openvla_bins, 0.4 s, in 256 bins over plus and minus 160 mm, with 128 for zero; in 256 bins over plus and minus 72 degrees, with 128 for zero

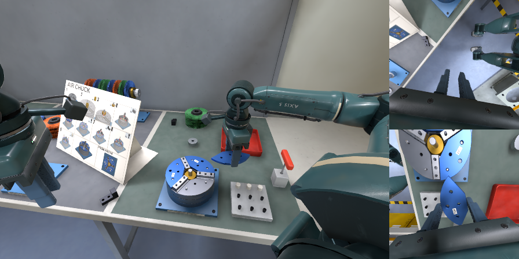R 118 84 568, 1 82 57, -11 -57 82, 57. L -248 106 302, 0 82 57, 37 53 -76, 22. Base. Head -37 34. Camera 518, 0 -82 -57

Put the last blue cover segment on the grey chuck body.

63 153 93 127 111 116 110 128 128 128 128 128 128 51 128 128 128 128 128
